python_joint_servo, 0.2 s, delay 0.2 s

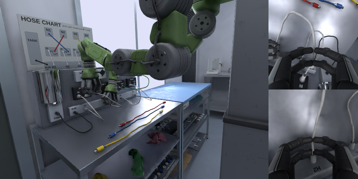R joints -10 38 25 27 164 109 65, 634 -18 889, -5 33 -94, 1 94 33, 0, tips 18 -8 132, 18 7 131, -18 9 130, -18 -9 131. L joints -4 -1 82 33 62 -150 -4, 541 163 1013, 0 0 -100, -34 94 0, 1, tips 19 9 131, 18 -8 131, -18 -6 129, -18 6 128. Torso joints 750. Base. Camera -105 571 1163, 63 -75 -18, -77 -64 -5
right.servo_j([-0.167, 0.666, 0.433, 0.479, 2.868, 1.911, 1.129])
right.gripper.move(0.000)
right.move_thumb(0.018, -0.008, 0.132)
right.move_index(0.018, 0.007, 0.131)
right.move_middle(-0.018, 0.009, 0.130)
right.move_ring(-0.018, -0.009, 0.131)
left.servo_j([-0.073, -0.022, 1.425, 0.579, 1.076, -2.612, -0.076])
left.gripper.move(0.001)
left.move_thumb(0.019, 0.009, 0.131)
left.move_index(0.018, -0.008, 0.131)
left.move_middle(-0.018, -0.006, 0.129)
left.move_ring(-0.018, 0.006, 0.128)
torso.move(0.750)
base.move(0.000, 0.000, 0.000)

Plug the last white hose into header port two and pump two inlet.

right.servo_j([-0.165, 0.695, 0.413, 0.464, 2.874, 1.895, 1.128])
right.gripper.move(0.009)
right.move_thumb(0.018, -0.018, 0.131)
right.move_index(0.018, 0.017, 0.130)
right.move_middle(-0.018, 0.017, 0.130)
right.move_ring(-0.018, -0.017, 0.130)
left.servo_j([-0.072, -0.011, 1.415, 0.575, 1.074, -2.609, -0.078])
left.gripper.move(0.000)
left.move_thumb(0.018, 0.003, 0.127)
left.move_index(0.018, 0.002, 0.125)
left.move_middle(-0.018, -0.001, 0.125)
left.move_ring(-0.018, 0.001, 0.125)
